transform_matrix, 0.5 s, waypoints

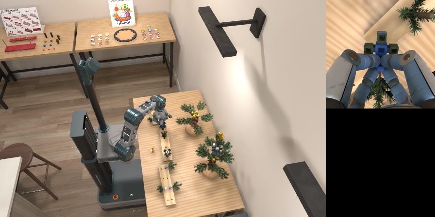R 406 140 122, 0 0 -100, -100 -6 0, 12, tips 0 -13 157, 13 0 157, 0 18 157, -18 0 158. Base. Camera 303 -984 1665, 7 63 -77, 99 -12 -1
matrix: 0.060 -0.998 0.000 0.406 -0.998 -0.060 0.001 0.140 -0.001 0.000 -1.000 0.122; gripper: 0.012; thumb: 0.000 -0.013 0.157; index: 0.013 0.000 0.157; middle: 0.000 0.018 0.157; ring: -0.018 0.000 0.158
base: 0.000 0.000 0.000

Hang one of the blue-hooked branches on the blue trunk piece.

matrix: 0.060 -0.998 0.001 0.406 -0.998 -0.060 0.003 0.141 -0.003 -0.001 -1.000 0.116; gripper: 0.000; thumb: -0.001 -0.008 0.154; index: 0.004 0.005 0.152; middle: -0.005 -0.002 0.147; ring: 0.003 0.004 0.146
